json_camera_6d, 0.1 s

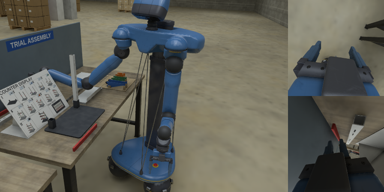R -849 -9 1620, -53 78 -33, 84 54 -7, 24. L 85 418 1258, -11 99 9, -99 -12 5, 94. Base. Camera 1537, 4 -90 -42
{"right": {"position": [-0.849, -0.009, 1.620], "rotation": [-0.126, 0.317, 0.940, 0.839, 0.540, -0.069], "gripper": 0.024}, "left": {"position": [0.085, 0.418, 1.258], "rotation": [-0.063, 0.083, -0.994, -0.992, -0.117, 0.053], "gripper": 0.094}, "base": [0.000, 0.000, 0.000]}

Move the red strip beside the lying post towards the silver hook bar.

{"right": {"position": [-0.853, 0.003, 1.626], "rotation": [-0.125, 0.316, 0.940, 0.837, 0.543, -0.071], "gripper": 0.024}, "left": {"position": [0.085, 0.418, 1.258], "rotation": [-0.063, 0.083, -0.995, -0.992, -0.118, 0.053], "gripper": 0.094}, "base": [0.000, 0.000, 0.000]}
